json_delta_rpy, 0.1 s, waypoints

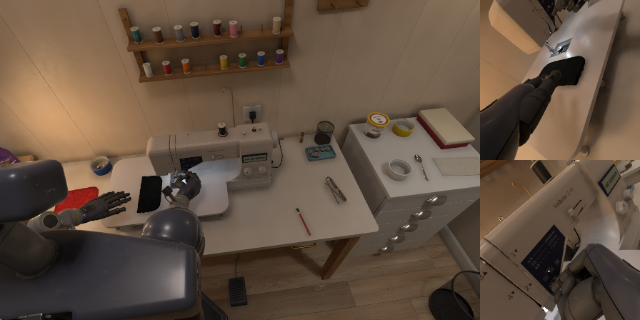R 490 -167 913, 90 36 -24, 37 -93 0, 0, tips 21 44 80, 17 48 124, 6 44 74, -10 40 66, -22 39 60. L 364 124 842, 15 -7 -99, -70 70 -15, 29, tips 56 -104 74, 27 -144 97, 4 -153 101, -18 -145 98, -40 -123 85. Base. Camera -173 -343 1749, 64 -5 -77, -12 -99 -4

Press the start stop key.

{"right": {"position": {"x": -2.3, "y": 0.2, "z": 0.3}, "rotation": {"roll": -0.2, "pitch": 0.2, "yaw": 0.1}, "thumb": {"thumb_x": 0.0, "thumb_y": 0.1, "thumb_z": 0.0}, "index": {"index_x": 0.1, "index_y": -1.5, "index_z": -0.2}, "middle": {"middle_x": 0.0, "middle_y": 0.0, "middle_z": -0.1}, "ring": {"ring_x": 0.2, "ring_y": -0.2, "ring_z": 0.4}, "little": {"little_x": -0.5, "little_y": 0.2, "little_z": -0.4}}, "left": {"position": {"x": 0.0, "y": 0.1, "z": 0.0}, "rotation": {"roll": 0.2, "pitch": 0.1, "yaw": 0.5}, "grip": 0.30, "thumb": {"thumb_x": 0.2, "thumb_y": 0.4, "thumb_z": 0.9}, "index": {"index_x": 0.2, "index_y": 0.5, "index_z": 0.7}, "middle": {"middle_x": 0.0, "middle_y": 0.0, "middle_z": -0.1}, "ring": {"ring_x": -0.1, "ring_y": 0.3, "ring_z": 0.4}, "little": {"little_x": -0.1, "little_y": 0.7, "little_z": 1.1}}, "base": {"forward": 0.2, "left": 0.2, "turn_left": 0.0}}
